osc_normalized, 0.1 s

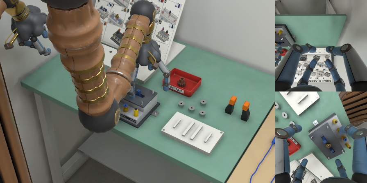R 544 -22 120, -1 0 -100, -33 94 0, 165, tips 0 -93 179, 89 0 179, 0 92 179, -89 0 179. L 380 304 221, 46 6 -88, -72 61 -33, 50, tips 0 35 179, 35 0 179, 0 -35 179, -34 0 179. Base. Camera -348 -800 1102, 56 50 -66, 67 -74 0

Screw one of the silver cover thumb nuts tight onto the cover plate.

[0.050, -0.065, -0.005, 0.001, 0.002, 0.093, -0.54, 0.000, 0.017, 0.000, -0.022, 0.000, 0.000, 0.000, -0.021, 0.000, 0.022, 0.000, 0.000, 0.000, 0.000, 0.000, 0.000, 0.000, 0.000, 0.50, 0.000, 0.000, 0.000, 0.000, 0.000, 0.000, 0.000, 0.000, 0.000, 0.000, 0.000, 0.000, 0.000, 0.000, 0.000]
